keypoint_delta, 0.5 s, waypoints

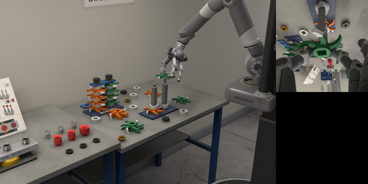R 180 656 2078, -45 84 -30, 53 -2 -85, 39, tips 0 -33 175, 30 94 176, 0 29 177, -30 95 176. Base. Camera 903, 0 35 94, 100 -1 0

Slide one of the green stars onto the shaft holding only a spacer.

R495543499516506491501506516t500508498i500501500m500489497r500500500 B500500500
